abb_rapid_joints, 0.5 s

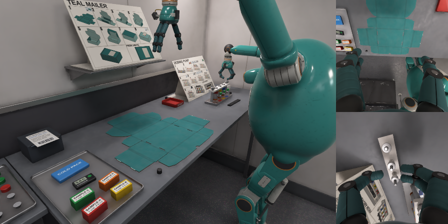R joints 61 73 -47 71 -96 93 19, 500 -488 96, -1 -2 -100, -99 16 0, 33, tips 0 -26 130, 12 24 131, -12 25 130. L joints -14 145 28 79 -39 95 -78, 395 378 397, 1 1 -100, 0 -100 -1, 126, tips 0 75 145, 12 -74 147, -12 -74 147. Torso joints 487. Base. Camera -129 1036 461, 58 -72 -38, -78 -63 0
T_ROB_R: MoveAbsJ [61.5,73.0,-47.1,70.8,-96.0,93.2,19.2], vmax, fine, tool0;
T_ROB_R: g_MoveTo 32.9;
T_ROB_R: Set_thumb [0.0,-25.6,129.6];
T_ROB_R: Set_index [11.5,24.4,130.8];
T_ROB_R: Set_middle [-11.5,24.5,130.0];
T_ROB_L: MoveAbsJ [-14.0,145.3,27.6,79.3,-38.8,94.6,-78.3], vmax, fine, tool0;
T_ROB_L: g_MoveTo 126.1;
T_ROB_L: Set_thumb [0.0,75.1,145.4];
T_ROB_L: Set_index [11.5,-74.1,146.5];
T_ROB_L: Set_middle [-11.5,-74.1,146.5];
Set_torso [487.3];
Set_base [0.0,0.0,0.0];

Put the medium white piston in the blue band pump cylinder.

T_ROB_R: MoveAbsJ [59.2,71.1,-48.1,69.5,-97.3,89.8,18.6], vmax, fine, tool0;
T_ROB_R: g_MoveTo 23.3;
T_ROB_R: Set_thumb [0.0,-19.6,129.6];
T_ROB_R: Set_index [11.5,19.4,130.8];
T_ROB_R: Set_middle [-11.5,20.5,131.0];
